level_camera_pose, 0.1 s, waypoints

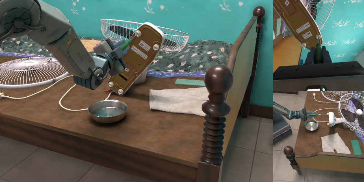R -49 248 997, 44 -17 88, -51 -86 9, 20. Camera 1007, -1 39 92, 100 2 0
R488562499544483588449414509020

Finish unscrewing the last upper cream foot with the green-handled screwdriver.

R487562500542482589415457531000
